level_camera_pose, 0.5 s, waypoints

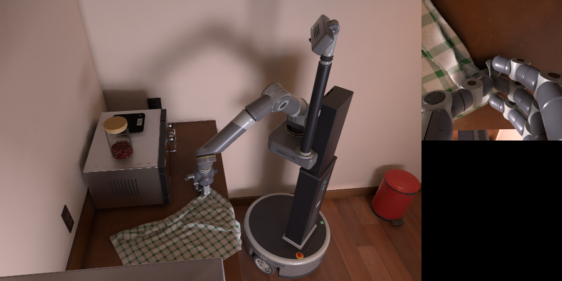R -55 1217 1095, -7 97 21, -29 -22 93, 0, tips 0 -10 173, 30 10 176, 0 12 177, -30 8 176. Camera 2166, -1 64 77, 100 1 0
R486804524493597521471478593000t500500500i500500500m500500500r500500500

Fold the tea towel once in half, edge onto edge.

R487802524494598519470480593000t500503499i500499500m500495499
